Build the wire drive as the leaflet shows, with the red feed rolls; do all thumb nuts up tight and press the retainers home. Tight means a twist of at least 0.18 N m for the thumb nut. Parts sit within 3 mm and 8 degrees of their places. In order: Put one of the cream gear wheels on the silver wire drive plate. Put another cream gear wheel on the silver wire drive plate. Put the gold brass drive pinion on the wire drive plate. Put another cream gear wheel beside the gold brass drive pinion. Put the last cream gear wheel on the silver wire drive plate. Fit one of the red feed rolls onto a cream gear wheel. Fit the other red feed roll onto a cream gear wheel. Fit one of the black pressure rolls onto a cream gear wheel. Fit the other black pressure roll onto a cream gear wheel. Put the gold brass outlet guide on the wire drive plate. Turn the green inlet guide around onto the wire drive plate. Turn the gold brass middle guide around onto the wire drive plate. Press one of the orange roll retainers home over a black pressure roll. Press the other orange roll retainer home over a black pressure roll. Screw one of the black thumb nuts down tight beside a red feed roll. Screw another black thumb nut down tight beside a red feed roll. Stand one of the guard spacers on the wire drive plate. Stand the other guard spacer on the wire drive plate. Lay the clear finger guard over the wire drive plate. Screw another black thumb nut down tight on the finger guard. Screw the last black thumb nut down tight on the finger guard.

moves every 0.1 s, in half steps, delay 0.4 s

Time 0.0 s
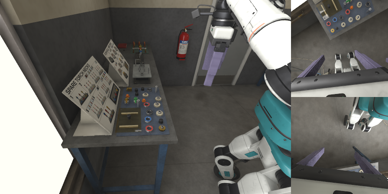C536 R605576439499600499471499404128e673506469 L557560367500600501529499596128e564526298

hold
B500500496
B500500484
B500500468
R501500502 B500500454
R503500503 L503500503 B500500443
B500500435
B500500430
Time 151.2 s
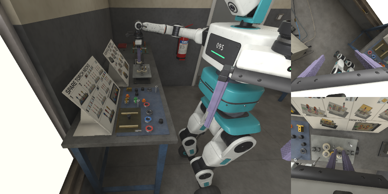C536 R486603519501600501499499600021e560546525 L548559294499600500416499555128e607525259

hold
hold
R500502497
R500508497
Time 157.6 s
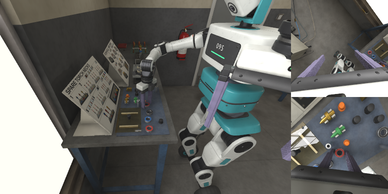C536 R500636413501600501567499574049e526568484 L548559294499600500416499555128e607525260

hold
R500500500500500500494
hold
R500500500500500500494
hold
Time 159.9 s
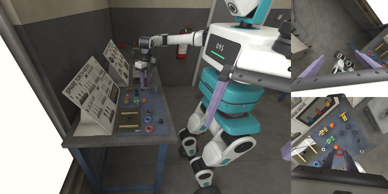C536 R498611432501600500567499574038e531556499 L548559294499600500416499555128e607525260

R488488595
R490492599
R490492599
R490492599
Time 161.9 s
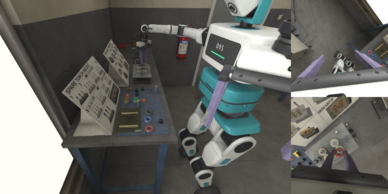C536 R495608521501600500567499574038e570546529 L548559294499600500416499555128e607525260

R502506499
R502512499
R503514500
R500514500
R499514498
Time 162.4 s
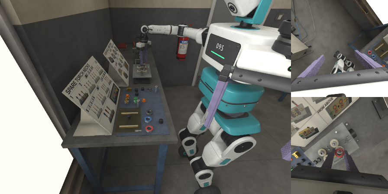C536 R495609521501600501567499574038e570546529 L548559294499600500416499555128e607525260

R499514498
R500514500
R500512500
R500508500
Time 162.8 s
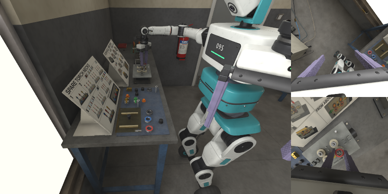C536 R496612521501600501567499574038e571546529 L548559294499600500416499555128e607525260

hold
hold
hold
R500500500500500500514
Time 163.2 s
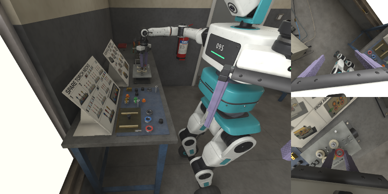C536 R496615521501600501567499574038e571546529 L548559294499600500416499555128e607525260

R500500500500500500508
hold
hold
hold
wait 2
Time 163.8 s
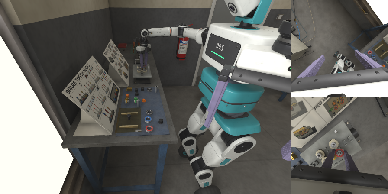C536 R496616521501600501567499574038e571546529 L548559294499600500416499555128e607525260

hold
R498492501
R498484501
R499470498
R499460493500498500500
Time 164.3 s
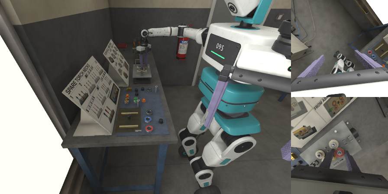C536 R496616521501600501567499574046e571546529 L548559294499600500416499555128e607525260

R497462474500492500500
R494472451500486500500
R490486428502480499500
R490496415502476499500e466502489
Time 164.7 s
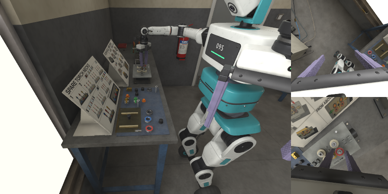C536 R495611521501600501567499574046e570546529 L548559294499600500416499555128e607525260

R488502406499472498500
R487502402497470500500
R493504397500470500500
R498504396500472500500
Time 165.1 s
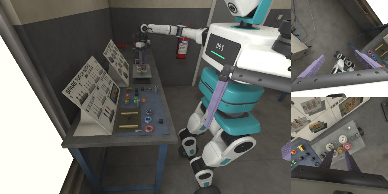C536 R494606508501600502557498582046e567547528 L548559294499600500416499555128e607525260

R501504393499474498500
R505506392497474500500
R508508393498474501500
R509508394500474500500e447508461
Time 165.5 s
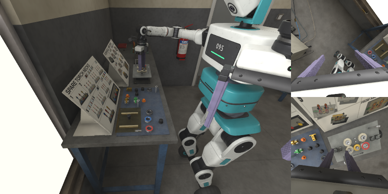C536 R492606487501600502538498592046e558548524 L548559294499600500416499555128e607525260

R509508397499474498500
R507508398499476498500
R509510397500476500500
R510510396498474501504
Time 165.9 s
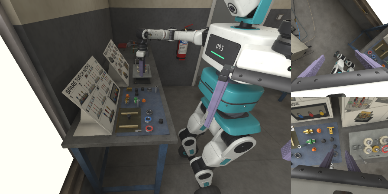C536 R494608463500600502519498598046e548551517 L548559294499600500416499555128e607525260

R510510396498474501500
R509510397498476501500
R508510396499476498500
R508510396499474498497
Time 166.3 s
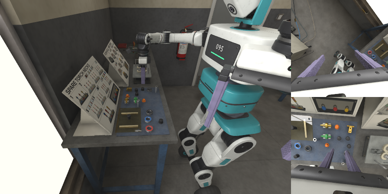C536 R496610441500600502500498600046e535554506 L548559294499600500416499555128e607526260

R510508396498474501500
R512508397498474501500
R511508400498476501500
R510508399498476501503
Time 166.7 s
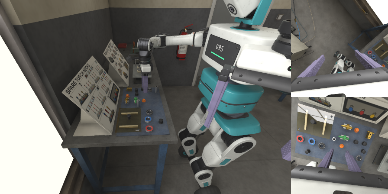C536 R498612418501600502481498598050e525556490 L548559294499600499416500555128e607526260

R510510399498474501500
R511512400498474501500
R512510407498478501500
R510510414498480501496
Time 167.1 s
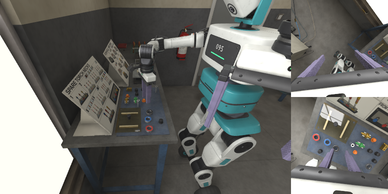C536 R500614396500600502463498593047e518557470 L548559294499600499416500555128e607526260

R507518427498482501500
R504528442498486501500
R502546465498492501500
R499556483499496498500
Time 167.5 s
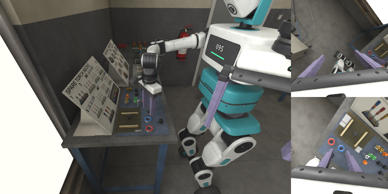C536 R503616375500600502446498584053e517557450 L548559294499600499416500555128e607526260

R499554493
R500544497498500501500
R502534499
R501528502
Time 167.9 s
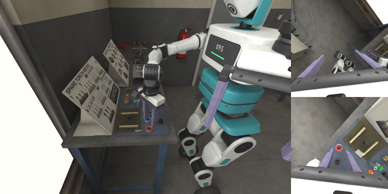C536 R504624364500600502439498579049e519559438 L548559294499600500416499555128e607526260

R498520501
R498516501
hold
hold
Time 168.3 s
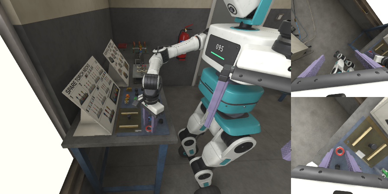C536 R504633363499600501439499579049e520563437 L548559294499600500416499555128e607526260

R500500500500500500494
hold
hold
R500500500500500500494
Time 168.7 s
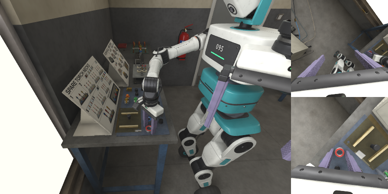C536 R504636364499600501439499579049e521565437 L548559294499600500416499555128e607526260

hold
R500500500500500500494
hold
hold
hold
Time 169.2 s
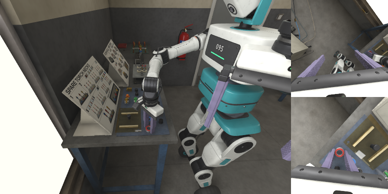C536 R504636364499600501439499579039e521565437 L548559294499600500416499555128e607526260

hold
R500494500
R500486500
R500474500
R500464500
R499450498
R498438501
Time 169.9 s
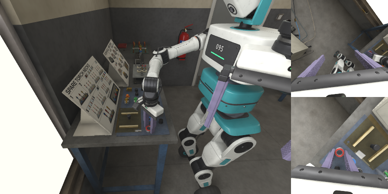C536 R504635364499600501439499579038e521565437 L548559294499600500416499555128e607526260

R501430514
R500428531
R497448559
R493472586
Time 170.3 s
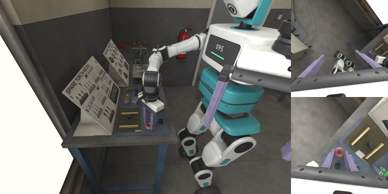C536 R504628363499600501439499579038e520561437 L548559294499600500416499555128e607526260

R487488598
R486492599
R487494598
R490494599
